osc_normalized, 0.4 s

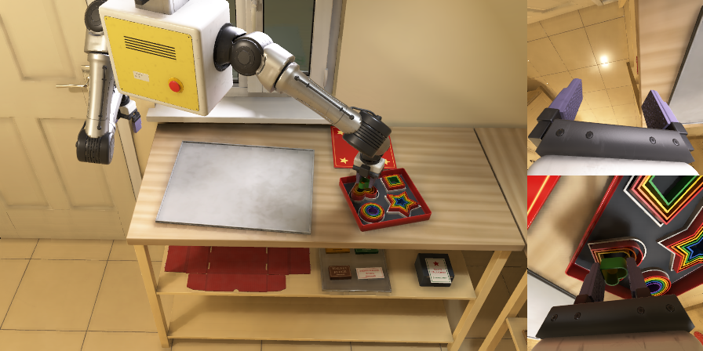R 265 -565 65, 0 0 -100, -13 -99 0, 36. L 111 324 148, 0 0 -100, 0 -100 0, 94. Base. Camera -1067 -747 1319, 66 29 -69, 40 -92 0

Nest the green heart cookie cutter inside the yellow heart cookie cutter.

[-0.001, 0.016, -0.061, 0.012, 0.005, -0.028, 0.29, 0.000, 0.000, 0.000, 0.000, 0.000, 0.000, -1.00, 0.000, 0.000, 0.000]
